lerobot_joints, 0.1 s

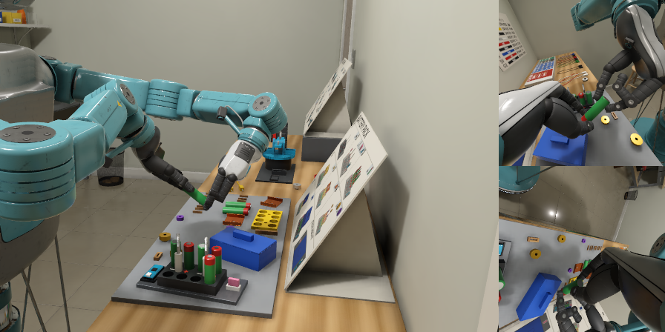R joints 89 28 -83 125 54 -69 -34, 460 1 149, 78 -1 -62, -31 86 -40, 4, tips 16 33 124, 15 61 125, 7 43 70. L joints 88 5 -75 42 119 -90 -44, 505 0 121, -50 0 -87, 0 100 0, 6, tips 16 -32 124, 16 -61 126, 7 -45 65. Torso joints 282. Camera 611 -827 442, -3 96 -28, 100 4 2
{"right_j1.pos": 89.5, "right_j2.pos": 28.0, "right_j3.pos": -82.5, "right_j4.pos": 124.9, "right_j5.pos": 53.5, "right_j6.pos": -68.6, "right_j7.pos": -34.1, "right_grip.pos": 4, "right_thumb_x.pos": 15.6, "right_thumb_y.pos": 32.9, "right_thumb_z.pos": 124.3, "right_index_x.pos": 15.5, "right_index_y.pos": 61.0, "right_index_z.pos": 125.0, "right_middle_x.pos": 6.8, "right_middle_y.pos": 43.4, "right_middle_z.pos": 70.0, "left_j1.pos": 88.3, "left_j2.pos": 5.4, "left_j3.pos": -75.4, "left_j4.pos": 41.9, "left_j5.pos": 119.3, "left_j6.pos": -90.1, "left_j7.pos": -44.2, "left_grip.pos": 6, "left_thumb_x.pos": 15.8, "left_thumb_y.pos": -32.0, "left_thumb_z.pos": 124.3, "left_index_x.pos": 15.9, "left_index_y.pos": -61.4, "left_index_z.pos": 125.7, "left_middle_x.pos": 6.8, "left_middle_y.pos": -44.8, "left_middle_z.pos": 64.8, "t1.pos": 281.8}

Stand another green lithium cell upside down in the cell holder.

{"right_j1.pos": 89.5, "right_j2.pos": 28.0, "right_j3.pos": -82.5, "right_j4.pos": 125.0, "right_j5.pos": 53.5, "right_j6.pos": -68.7, "right_j7.pos": -34.1, "right_grip.pos": 0, "right_thumb_x.pos": 16.6, "right_thumb_y.pos": 45.5, "right_thumb_z.pos": 120.6, "right_index_x.pos": 17.3, "right_index_y.pos": 49.6, "right_index_z.pos": 121.3, "right_middle_x.pos": 6.8, "right_middle_y.pos": 43.4, "right_middle_z.pos": 67.5, "left_j1.pos": 88.5, "left_j2.pos": 5.1, "left_j3.pos": -75.3, "left_j4.pos": 41.3, "left_j5.pos": 119.3, "left_j6.pos": -90.3, "left_j7.pos": -44.4, "left_grip.pos": 8, "left_thumb_x.pos": 15.8, "left_thumb_y.pos": -31.0, "left_thumb_z.pos": 124.3, "left_index_x.pos": 15.8, "left_index_y.pos": -62.5, "left_index_z.pos": 125.7, "left_middle_x.pos": 6.8, "left_middle_y.pos": -44.9, "left_middle_z.pos": 64.5, "t1.pos": 281.9}
